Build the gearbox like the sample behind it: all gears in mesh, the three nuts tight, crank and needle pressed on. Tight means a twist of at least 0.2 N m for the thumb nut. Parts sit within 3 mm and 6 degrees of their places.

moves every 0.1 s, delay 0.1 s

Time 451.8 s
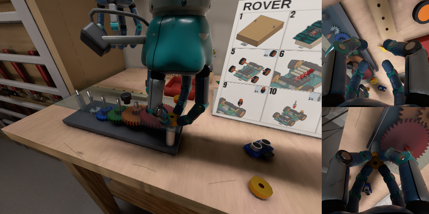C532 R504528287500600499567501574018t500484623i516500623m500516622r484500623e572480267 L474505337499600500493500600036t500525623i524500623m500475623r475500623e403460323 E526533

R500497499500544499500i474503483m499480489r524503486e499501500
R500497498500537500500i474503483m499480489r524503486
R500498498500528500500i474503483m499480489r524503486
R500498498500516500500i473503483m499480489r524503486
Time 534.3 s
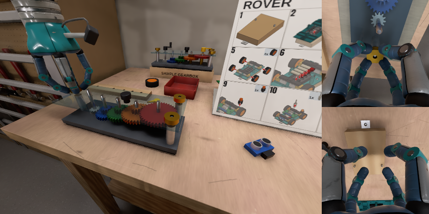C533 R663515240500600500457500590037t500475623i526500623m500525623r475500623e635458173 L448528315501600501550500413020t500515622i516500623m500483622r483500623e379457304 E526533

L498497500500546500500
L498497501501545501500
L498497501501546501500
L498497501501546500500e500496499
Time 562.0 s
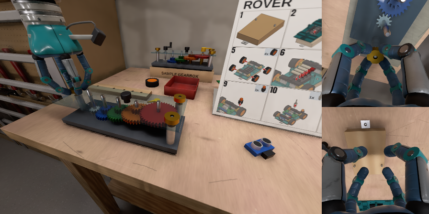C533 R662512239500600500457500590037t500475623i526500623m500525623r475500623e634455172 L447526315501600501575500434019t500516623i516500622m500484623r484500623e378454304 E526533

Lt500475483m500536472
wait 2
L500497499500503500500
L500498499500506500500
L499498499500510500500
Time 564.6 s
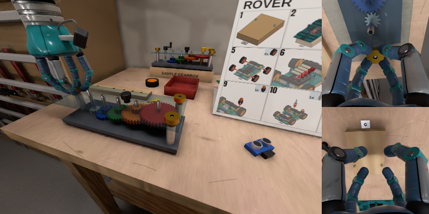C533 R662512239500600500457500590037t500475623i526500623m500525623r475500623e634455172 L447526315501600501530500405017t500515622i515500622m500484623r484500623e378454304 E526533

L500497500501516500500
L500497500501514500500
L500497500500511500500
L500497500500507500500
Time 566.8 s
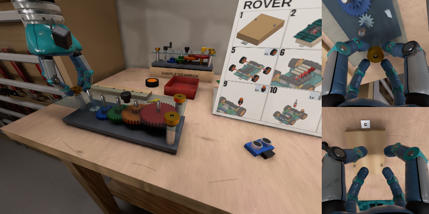C533 R662512239500600500457500590037t500475623i526500623m500525623r475500623e634455172 L447526315501600501503501400030t500522623i522500623m500478623r478500623e378454304 E526533

L500490500
L502488500500499500500
L503488500500498500500e502493501
L502491500500498500500
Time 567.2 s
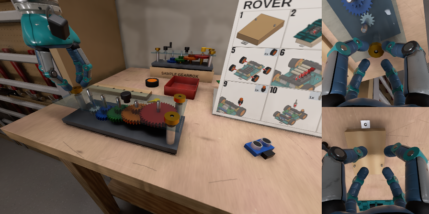C533 R662512239500600500457500590037t500475623i526500623m500525623r475500623e634455172 L448522315501600501504501400030t500522623i522500623m500478623r478500623e377453303 E526533

hold
L500499499
hold
Li499500500m500501500
L501498500500499500500t500496498i493500497m500507497r505500498
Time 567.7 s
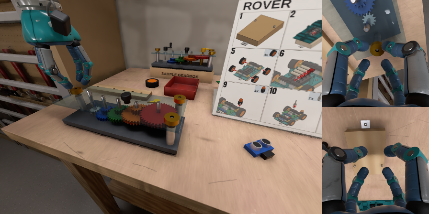C532 R661514239500600500457500590037t500475623i526500623m500525623r475500623e633457173 L447523316501600501505501400030t500522623i522500623m500478623r478500623e377454304 E526533

L503497501500497500500t500499500i499500500m500501500r501500501
L508495503500493500500t500496499i494500498m500506498r505500499
L513494505500489500500t500493497i489500495m500511495r510500495
L517493506500486500500t500501501i502500501m500498501r499500501
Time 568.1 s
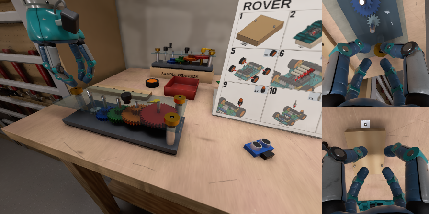C532 R661514239500600500457500590037t500475623i526500623m500525623r475500623e633457173 L450522317501600501513501401022t500519622i517500622m500483622r481500622e379454306 E526533

L520493506500484500500r496500502
L522493506500483501500
L523493507499482501500
L523493508500482500500
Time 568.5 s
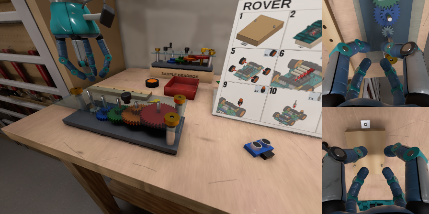C532 R661514239500600500457500590037t500475623i526500623m500525623r475500623e633457173 L459520320500600500537500407026t500520623i520500623m500481623r480500623e386457313 E526533

L523493507500482500500
L524495506500482500500
L524498506500483500500
L525501506500483500500
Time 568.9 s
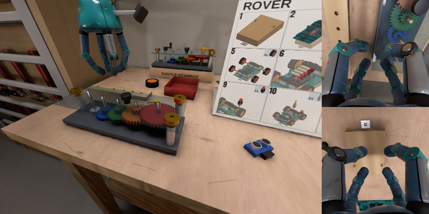C532 R661514239500600500457500590037t500475623i526500623m500525623r475500623e633457173 L469518323500600500561500420027t500520623i520500623m500480623r480500623e396459320 E526533

L526502506500482500500
L527503505501482500500
L527503505501483500500
L526503506500483499500
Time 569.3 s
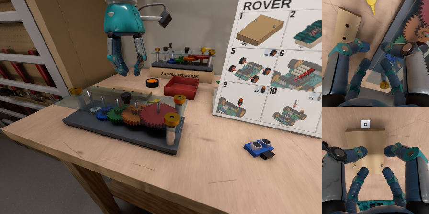C532 R661514239500600500457500590037t500475623i526500623m500525623r475500623e633457173 L481520326499600500580501439027t500520623i520500623m500480623r480500623e408462326 E526533

L525503507500483499500e525502507
L524505507501484500500
R500498499 L521506506501486500500
L515508503500489500500
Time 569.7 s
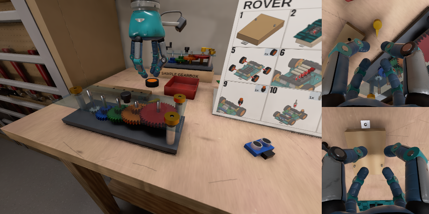C532 R661513239500600500457500590037t500475623i526500623m500525623r475500623e633457173 L492522329499600500592501461027t500520623i520500623m500480623r480500623e419464329 E526533

L509510501500493499500
L505513500
L502515499500499500500
L500515499
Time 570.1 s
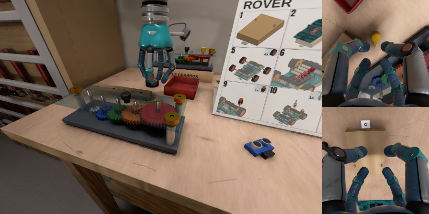C532 R661513239500600500457500590037t500475623i526500623m500525623r475500623e633456173 L496528330500600500595500469027t500520623i520500623m500480623r480500623e424467330 E526533

L500514499
L501512499
L501510499
L500506499
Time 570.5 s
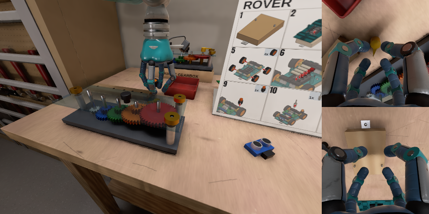C532 R661513239500600500457500590037t500475623i526500623m500525623r475500623e633456173 L496534329500600500595500470027t500520623i520500623m500480623r480500623e425471330 E526533

L500503499
hold
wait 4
L499499499
hold
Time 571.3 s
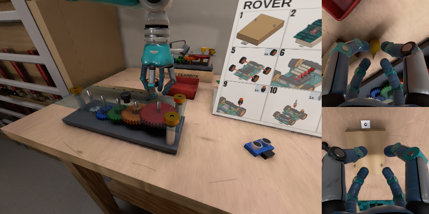C532 R661513239500600500457500590037t500475623i526500623m500525623r475500623e633456173 L497536329500600500595500470027t500520623i520500623m500480623r480500623e425472330 E526533

hold
L500498499
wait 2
L499499499
L499500500500501500500
L498503500500503500500
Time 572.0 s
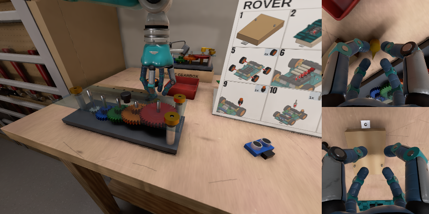C532 R661513239500600500457500590037t500475623i526500623m500525623r475500623e633456173 L496536329500600500595500470027t500520623i520500623m500480623r480500623e425472330 E526533

L498505499501504500500
L499506498
L500506498500502500500
L500506499
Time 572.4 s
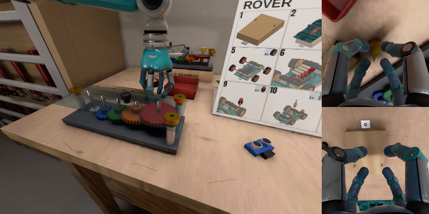C532 R661513239500600500457500590037t500475623i526500623m500525623r475500623e633456173 L496539329500600500594500466027t500520623i520500623m500480623r480500623e425473330 E526533

L500507500
L500506499
L500505498
L500502499
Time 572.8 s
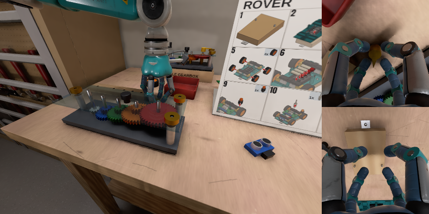C532 R661513239500600500457500590037t500475623i526500623m500525623r475500623e633456173 L496542329499600500594501465027t500520623i520500623m500480623r480500623e425475330 E526533

L499500500
L499499500
hold
hold
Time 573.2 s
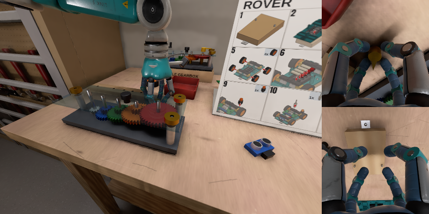C532 R661513239500600500457500590037t500475623i526500623m500525623r475500623e633456173 L496544329500600500594500465027t500520623i520500623m500480623r480500623e425476329 E526533

Lt500495500i495500500m500504500r504500500
Lt500494500m500505500r505500500
Lt500494500i494500500m500505500r505500500
Lt500494500i494500500m500505500r505500500
Lt500499500i494500500m500501500r505500500
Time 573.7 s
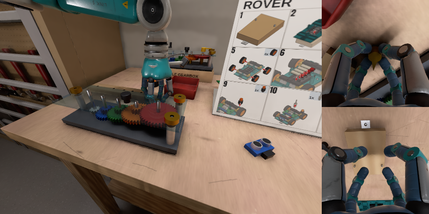C532 R661513239500600500457500590037t500475623i526500623m500525623r475500623e633456173 L496544329500600500594500465018t500515624i516500624m500483623r484500623e425476329 E526533

Lt500495497i493500496m500507496r506500497
Lt500486491i480500487m500520488r519500488
Lt500478485i470500477m500530478r529500478
Lt500476484i468500475m500533476r532500476
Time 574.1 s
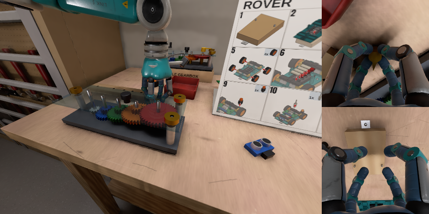C532 R661513239500600500457500590037t500475623i526500623m500525623r475500623e633456173 L496544329500600500594500465015t500513623i514500623m500485623r486500623e425476330 E526533

Lt500483490i475500484m500526484r524500484
Lt500485491i477500486m500524485r522500486
Lm500525485
Li477500485
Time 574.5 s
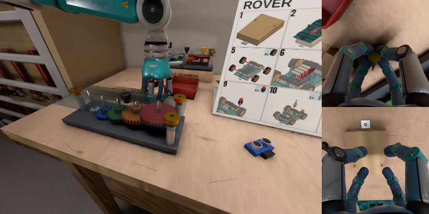C532 R661513239500600500457500590037t500475623i526500623m500525623r475500623e633456173 L496544329500600500594500465013t500512622i513500623m500485623r487500622e425476330 E526533

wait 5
L500497499
L500496500
L500493500
L499490500
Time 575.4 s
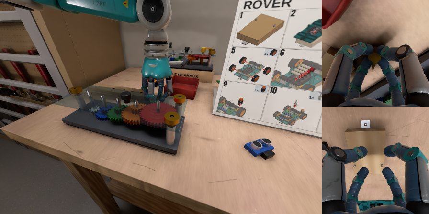C532 R661513239500600500457500590037t500475623i526500623m500525623r475500623e633456173 L496543329500600500594500465013t500512622i513500623m500485623r487500622e425476330 E526533

L499487499
L499485499
L499483500500499500500
L500481500500497500500
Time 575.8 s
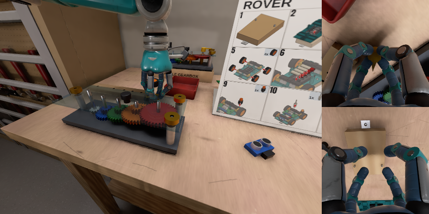C532 R661513239500600500457500590037t500475623i526500623m500525623r475500623e633456173 L496539329500600500594500465013t500512622i513500623m500485623r487500622e425473330 E526533

L501478500500496500500
L500477500500494500500
L499477499500493500500t500485492i477499485r523499486
L500477498500492500500
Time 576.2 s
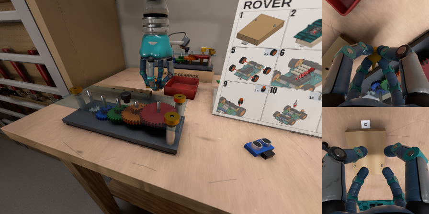C533 R663515240500600500457500590037t500475623i526500623m500525623r475500623e635458173 L498532329500600500596500471013t500512622i513500623m500485623r487500622e426471329 E526533

L501481497500489500500
L501486496500487500500t500485491i477499485r523499485
L500491494500485500500
L500494493500483500500
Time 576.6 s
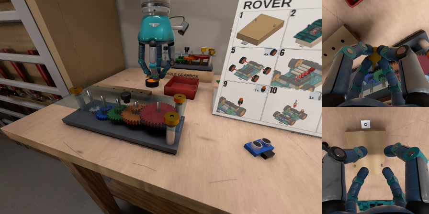C533 R663515240500600500457500590037t500475623i526500623m500525623r475500623e635458173 L498524328500600500599500486013t500512623i513500623m500486623r487500622e426467329 E526533

L501496492500483500500i477499485r523499485
L501497491500483500500i477499485r523499485
L501497491500482500500i477499485r523499485e502495500
L500497492500482500500i477499485r523499485
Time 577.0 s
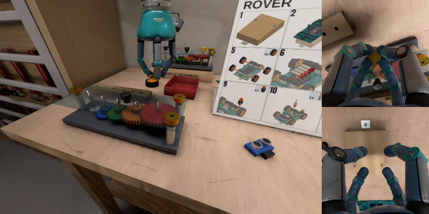C532 R661513239500600500457500590037t500475623i526500623m500525623r475500623e633456173 L497522325500600500599500512013t500512623i513500623m500486623r487500622e424465330 E526533

L500497492500482500500i477499485r523499485
L500497492500482500500i477499485r523499485
L501496492500483500500i477499485r523499485
L501497492500483500500i477499485r523499485
